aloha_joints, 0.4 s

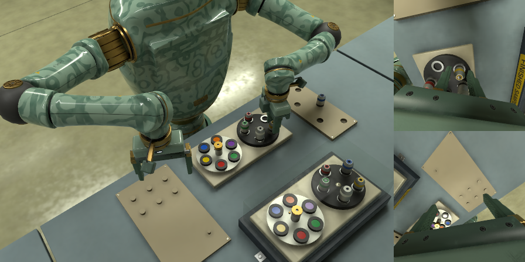R joints 129 62 -114 116 -109 106 -133, 431 -299 1042, 0 0 -100, -49 -87 0, 108. L joints 74 30 -74 117 118 -128 -166, 405 97 914, 0 0 -100, 92 -39 0, 37. Torso joints 302. Camera 936 -494 1764, -58 34 -74, 58 81 -8
[1.293, 0.527, -1.286, 2.035, 2.059, -2.226, -2.898, 0.34, 2.255, 1.078, -1.987, 2.025, -1.907, 1.842, -2.318, 0.98, 0.302]

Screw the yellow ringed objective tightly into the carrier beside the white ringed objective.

[1.365, 0.542, -1.368, 2.036, 2.037, -2.125, -2.440, 0.34, 2.255, 1.078, -1.987, 2.025, -1.907, 1.842, -2.317, 0.98, 0.302]
